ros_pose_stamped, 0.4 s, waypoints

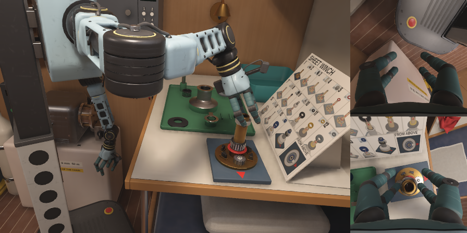R 419 -440 1042, 38 -32 -87, -64 -76 -1, 51, tips 19 -33 131, 19 34 131, -19 27 133, -19 -26 133. L 159 202 464, -20 2 -98, -90 -40 17, 46, tips 19 31 131, 19 -31 131, -19 -31 131, -19 31 131. Base. Camera -74 -879 1358, 45 76 -47, 87 -48 5
right_pose: {position: {x: 0.4186, y: -0.4396, z: 1.0415}, orientation: {x: 0.907, y: -0.332, z: 0.243, w: 0.085}}
right_gripper: {position: 0.0507}
right_thumb: {thumb_x: 0.0186, thumb_y: -0.0333, thumb_z: 0.1310}
right_index: {index_x: 0.0186, index_y: 0.0336, index_z: 0.1312}
right_middle: {middle_x: -0.0186, middle_y: 0.0267, middle_z: 0.1326}
right_ring: {ring_x: -0.0186, ring_y: -0.0262, ring_z: 0.1331}
left_pose: {position: {x: 0.1588, y: 0.2017, z: 0.4636}, orientation: {x: 0.831, y: -0.547, z: -0.090, w: 0.046}}
left_gripper: {position: 0.0464}
left_thumb: {thumb_x: 0.0186, thumb_y: 0.0312, thumb_z: 0.1313}
left_index: {index_x: 0.0186, index_y: -0.0313, index_z: 0.1310}
left_middle: {middle_x: -0.0186, middle_y: -0.0313, middle_z: 0.1310}
left_ring: {ring_x: -0.0186, ring_y: 0.0312, ring_z: 0.1310}
base: {forward: 0.0000, left: 0.0000, turn_left: 0.000}

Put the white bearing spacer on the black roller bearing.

right_pose: {position: {x: 0.4178, y: -0.4394, z: 0.9838}, orientation: {x: 0.909, y: -0.330, z: 0.242, w: 0.084}}
right_gripper: {position: 0.0502}
right_thumb: {thumb_x: 0.0186, thumb_y: -0.0340, thumb_z: 0.1310}
right_index: {index_x: 0.0186, index_y: 0.0340, index_z: 0.1312}
right_middle: {middle_x: -0.0186, middle_y: 0.0161, middle_z: 0.1304}
right_ring: {ring_x: -0.0186, ring_y: -0.0159, ring_z: 0.1311}
left_pose: {position: {x: 0.1590, y: 0.2015, z: 0.4627}, orientation: {x: 0.832, y: -0.547, z: -0.088, w: 0.046}}
left_gripper: {position: 0.0465}
left_thumb: {thumb_x: 0.0186, thumb_y: 0.0314, thumb_z: 0.1313}
left_index: {index_x: 0.0186, index_y: -0.0309, index_z: 0.1316}
left_middle: {middle_x: -0.0186, middle_y: -0.0309, middle_z: 0.1316}
left_ring: {ring_x: -0.0186, ring_y: 0.0316, ring_z: 0.1316}
